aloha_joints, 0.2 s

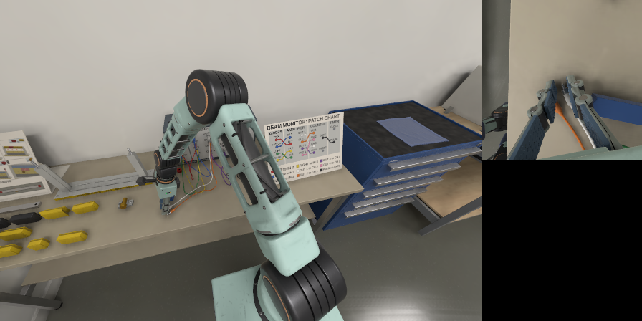R joints -14 49 22 101 4 28 -81, 441 347 26, -8 32 -94, 96 27 1, 20. Torso joints 419. Base. Head -14 46. Camera -2 116 706, 68 -17 -72, -25 -97 0
[-0.241, 0.855, 0.390, 1.755, 0.069, 0.485, -1.416, 0.14, 0.419, 0.000, 0.000, 0.000, -0.248, 0.800]

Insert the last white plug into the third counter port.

[-0.213, 0.855, 0.398, 1.763, 0.066, 0.487, -1.436, 0.14, 0.419, 0.000, 0.000, 0.000, -0.248, 0.799]
